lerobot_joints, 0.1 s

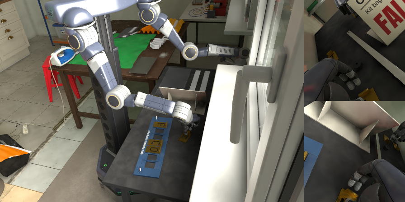R joints -10 33 -11 51 43 -82 -89, 472 20 739, -1 0 -100, -23 97 0, 23, tips 15 28 124, 24 65 126, 6 65 125, -10 40 66, -21 39 59. L joints 32 48 17 32 21 -96 -118, 503 405 762, 1 0 -100, -26 97 -1, 23, tips 15 -28 125, 24 -66 125, 6 -66 125, -10 -41 66, -21 -39 60. Torso joints 599. Base. Camera 1010 -740 1579, -58 57 -57, 73 67 -7
{"right_j1.pos": -10.4, "right_j2.pos": 33.4, "right_j3.pos": -10.9, "right_j4.pos": 51.2, "right_j5.pos": 43.4, "right_j6.pos": -82.0, "right_j7.pos": -89.0, "right_grip.pos": 24, "right_thumb_x.pos": 15.1, "right_thumb_y.pos": 27.7, "right_thumb_z.pos": 124.2, "right_index_x.pos": 24.1, "right_index_y.pos": 65.4, "right_index_z.pos": 125.7, "right_middle_x.pos": 6.3, "right_middle_y.pos": 65.5, "right_middle_z.pos": 125.1, "right_ring_x.pos": -10.3, "right_ring_y.pos": 40.3, "right_ring_z.pos": 65.6, "right_little_x.pos": -21.3, "right_little_y.pos": 38.7, "right_little_z.pos": 59.3, "left_j1.pos": 32.3, "left_j2.pos": 48.4, "left_j3.pos": 16.6, "left_j4.pos": 32.1, "left_j5.pos": 21.0, "left_j6.pos": -96.2, "left_j7.pos": -117.7, "left_grip.pos": 24, "left_thumb_x.pos": 14.6, "left_thumb_y.pos": -27.6, "left_thumb_z.pos": 124.6, "left_index_x.pos": 23.9, "left_index_y.pos": -65.8, "left_index_z.pos": 125.2, "left_middle_x.pos": 5.9, "left_middle_y.pos": -65.7, "left_middle_z.pos": 125.5, "left_ring_x.pos": -9.9, "left_ring_y.pos": -40.7, "left_ring_z.pos": 65.7, "left_little_x.pos": -21.4, "left_little_y.pos": -38.9, "left_little_z.pos": 59.9, "t1.pos": 599.1, "forward.pos": 0.0, "left.pos": 0.0, "turn_left.pos": 0.0}

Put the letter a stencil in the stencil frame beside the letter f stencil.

{"right_j1.pos": -10.3, "right_j2.pos": 33.4, "right_j3.pos": -10.8, "right_j4.pos": 51.2, "right_j5.pos": 43.4, "right_j6.pos": -82.0, "right_j7.pos": -89.0, "right_grip.pos": 17, "right_thumb_x.pos": 15.1, "right_thumb_y.pos": 32.7, "right_thumb_z.pos": 124.2, "right_index_x.pos": 24.1, "right_index_y.pos": 59.4, "right_index_z.pos": 125.7, "right_middle_x.pos": 6.3, "right_middle_y.pos": 60.5, "right_middle_z.pos": 125.1, "right_ring_x.pos": -10.3, "right_ring_y.pos": 41.1, "right_ring_z.pos": 65.4, "right_little_x.pos": -21.0, "right_little_y.pos": 38.9, "right_little_z.pos": 58.5, "left_j1.pos": 32.3, "left_j2.pos": 48.4, "left_j3.pos": 16.6, "left_j4.pos": 32.1, "left_j5.pos": 21.0, "left_j6.pos": -96.2, "left_j7.pos": -117.7, "left_grip.pos": 24, "left_thumb_x.pos": 14.6, "left_thumb_y.pos": -27.2, "left_thumb_z.pos": 123.8, "left_index_x.pos": 23.8, "left_index_y.pos": -65.9, "left_index_z.pos": 125.1, "left_middle_x.pos": 5.9, "left_middle_y.pos": -65.8, "left_middle_z.pos": 124.8, "left_ring_x.pos": -9.9, "left_ring_y.pos": -40.8, "left_ring_z.pos": 65.8, "left_little_x.pos": -21.2, "left_little_y.pos": -39.4, "left_little_z.pos": 59.3, "t1.pos": 599.1, "forward.pos": -0.2, "left.pos": -0.1, "turn_left.pos": 0.0}
